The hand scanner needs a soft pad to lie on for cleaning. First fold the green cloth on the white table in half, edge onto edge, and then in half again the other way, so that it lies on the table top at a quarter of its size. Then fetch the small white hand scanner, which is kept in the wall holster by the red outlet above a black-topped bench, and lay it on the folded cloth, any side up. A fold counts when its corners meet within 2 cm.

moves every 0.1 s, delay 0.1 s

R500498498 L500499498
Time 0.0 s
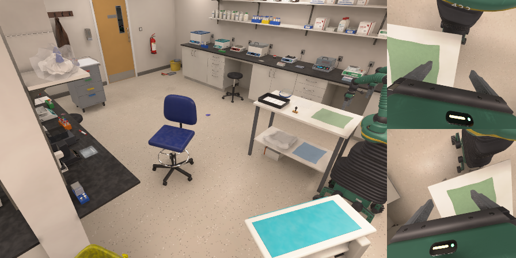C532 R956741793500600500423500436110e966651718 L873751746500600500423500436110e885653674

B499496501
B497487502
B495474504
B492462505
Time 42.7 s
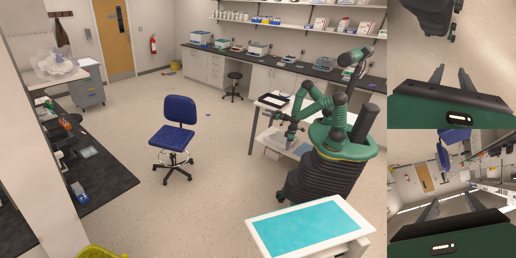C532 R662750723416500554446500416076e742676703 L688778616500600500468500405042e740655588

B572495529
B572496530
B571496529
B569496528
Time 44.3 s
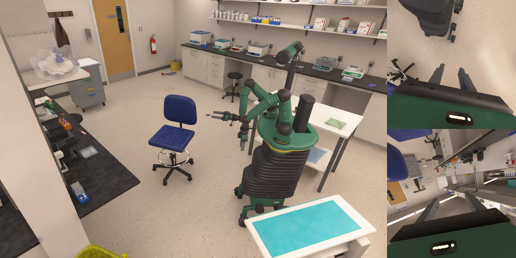C532 R542750708404500527473500404076e622676712 L598778614500600500497500400042e655655602

B521498508
B516499506
B511500504
B505500502
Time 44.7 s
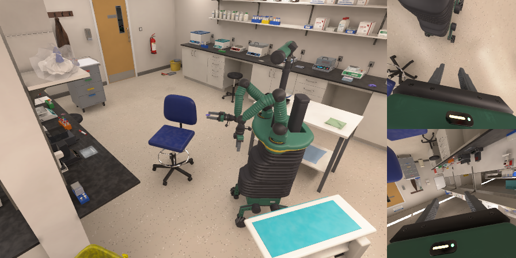C532 R532750706403500525475500403076e611676711 L590778612500600500500500400042e647655602

B502499502
B505499503
B510499504
B516499506
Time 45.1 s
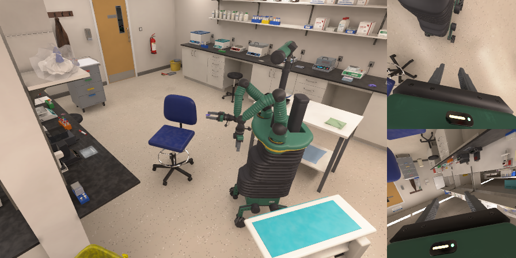C532 R531749705403500524476500403076e608676711 L589777612500600500501500400042e645655602

B521499508
B526498511
B531497513
B536497515
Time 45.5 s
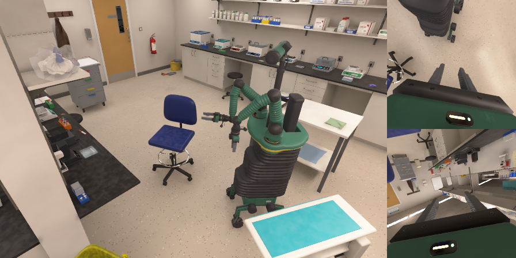C532 R517750700402500521479500402076e594676709 L579778609500600500504500400042e634655601

B541498516
B545497518
B549496520
B553496522
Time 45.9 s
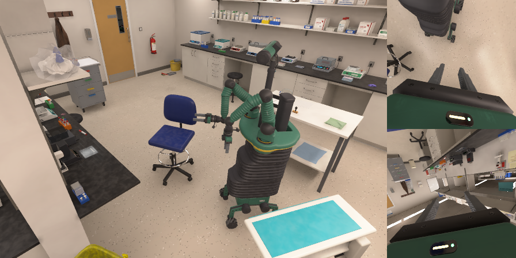C532 R499750693401500516484500401076e578676707 L564778606500600500509500400042e623655600

B557497523
B560497524
B563496526
B565496527
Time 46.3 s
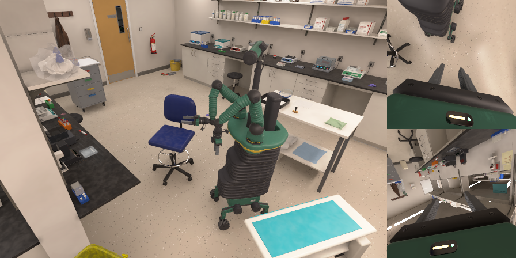C532 R471750681400500509491500400076e551676700 L543777598500600500516500401042e602655598

B567496527
B569495528
B571495529
B572496529
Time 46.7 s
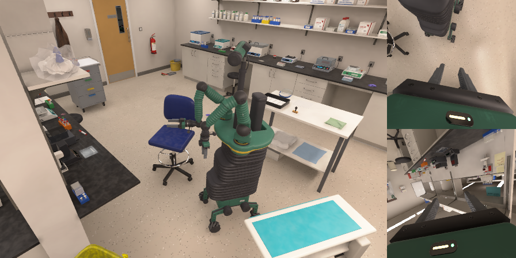C532 R440750665400500501499500400076e518676690 L519778588500600500524500403042e579655593

B573496530
B573496530
B573496529
B572496529
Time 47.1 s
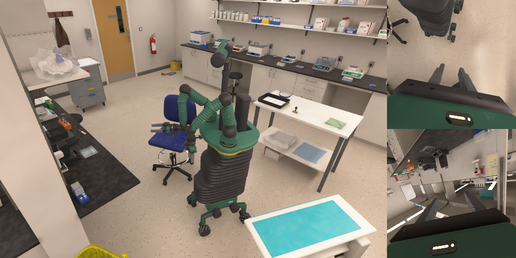C532 R409750644400500491509500400076e484676677 L494778575500600500533500406042e553655585

B571496529
B570496529
B569496528
B566496527
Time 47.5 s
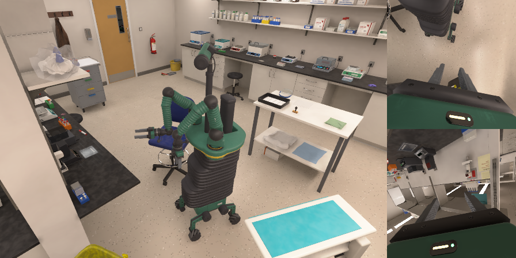C532 R380750620402500482518500402076e452676660 L472778560500600500541500409042e529655575

B564496526
B561496525
B558496524
B555496522
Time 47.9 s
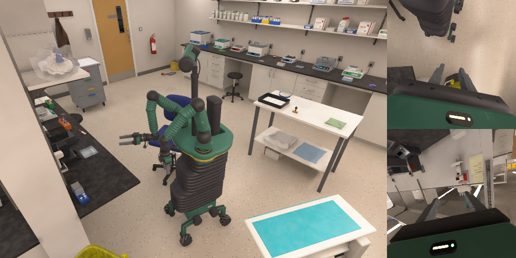C532 R356750598403500475525500403076e425676643 L452778544500600500549500413042e508655564

B551496521
B547497519
B543497517
B538497516
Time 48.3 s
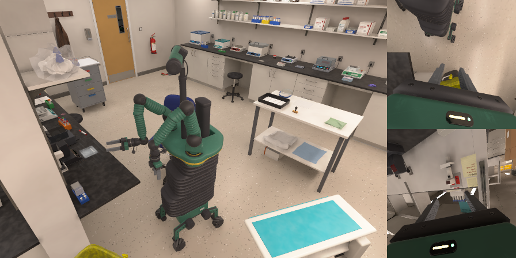C532 R339750579405500469531500405076e404676627 L438778531500600500554500416042e492655554

B533498514
B529498512
B524498509
B518499507
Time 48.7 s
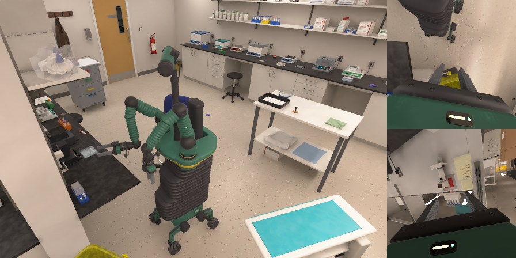C532 R328750565406500465535500406076e388676614 L429778522500600500558500418042e480655546

B513499506
B508499504
hold
hold
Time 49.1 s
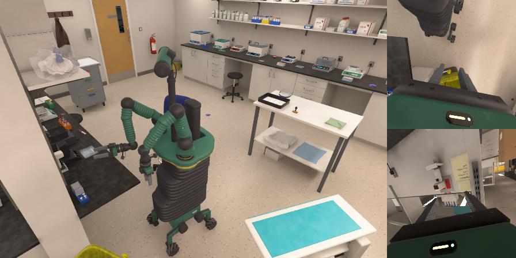C532 R325750561407500463537500407076e385676611 L427778519500600500559500419042e478655544

R499498502
R486498505500496500500
R471499509500492500500
R459499514500489500500
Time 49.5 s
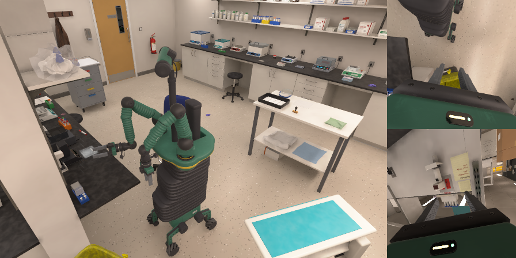C532 R320750562409500459541500409076e383675615 L427778519500600500559500419042e478655544

R452500517500487500500
R450499519500486500500
R450499519500486500500
R450499518500486500500
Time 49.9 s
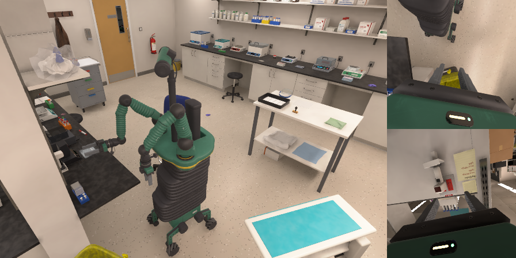C532 R302750568417499444556500417076e377676623 L427778519500600500559500419042e478655544

R451499518500487500500
R460499517501489499500
R471499513501492499500
R485499508501495500500
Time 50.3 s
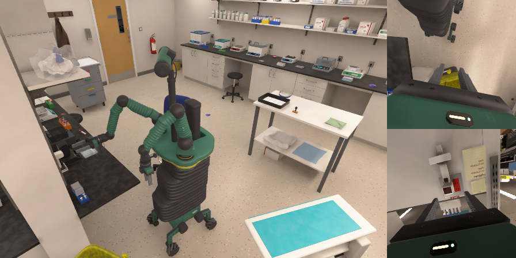C532 R283750574427500431569500427076e370681633 L427778520500600500559500419042e478655544

R495498503
hold
hold
hold
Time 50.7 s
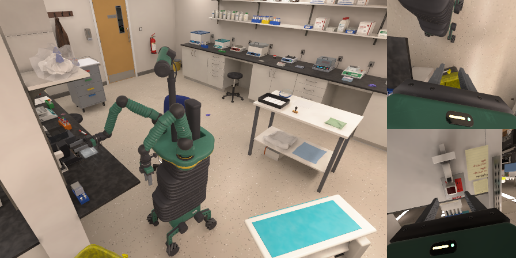C532 R280750576430500429571500430076e368683635 L427778520500600500559500419042e478655544

hold
hold
R501498499
hold
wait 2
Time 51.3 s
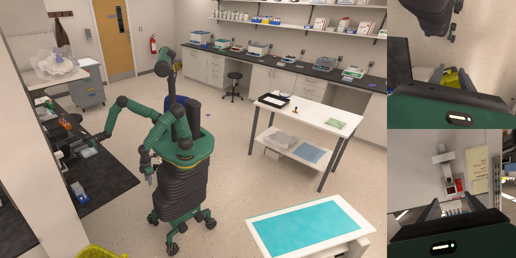C532 R280750575429500429571500429076e368683634 L427778520500600500559500419042e478655544

R493498492
R484498483
R478498476
R477498476
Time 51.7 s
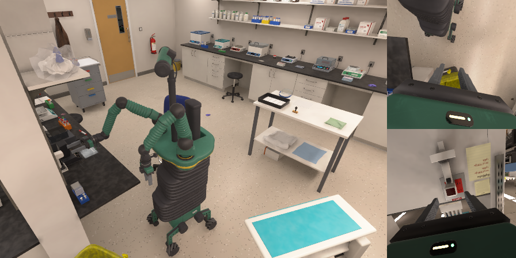C532 R274750569430500429571500430076e366686632 L427778520500600500559499419042e478655544

R479497477
R481497481500501500495
R483498482
R484498483
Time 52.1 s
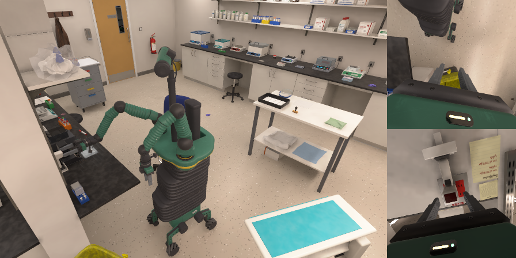C532 R266750561430500429571500430071e364691629 L427778520500600500559499419042e478655544

R485498484
R485498484500500500495
R486498485
R488498487
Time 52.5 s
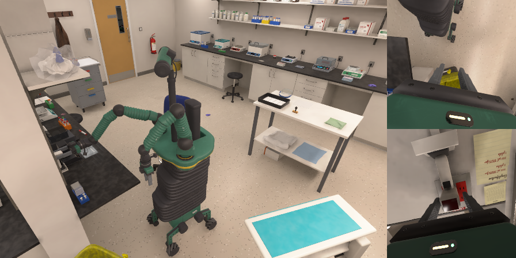C532 R258750553430500429571500430066e361699625 L427778520500600500559500419042e478655544

R493498493
hold
hold
R502497500500500500460
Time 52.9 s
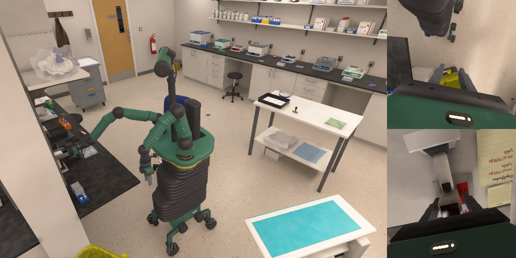C532 R256750551430500429571500430066e361701624 L427778520500600500559500419042e478655544

R501498500500500500460
R501498500500500500460
R501499500500500500474
hold
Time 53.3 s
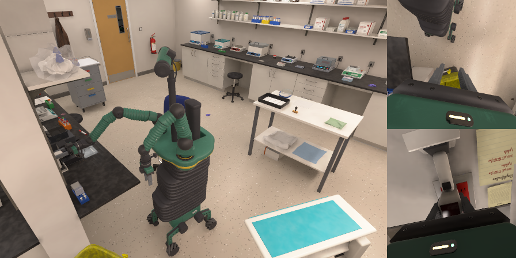C532 R256750551430500429571500430044e361701624 L427778520500600500559500419042e478655544

hold
R501490500
R502481501
R507476506
R515478513
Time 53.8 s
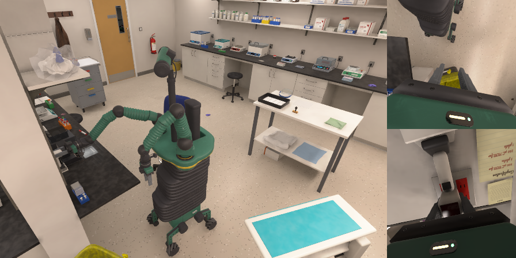C532 R257745552429501429571500429044e362696625 L427778519500600500559499419042e478655544

R523485522
R529493528
R532497531
R533497531
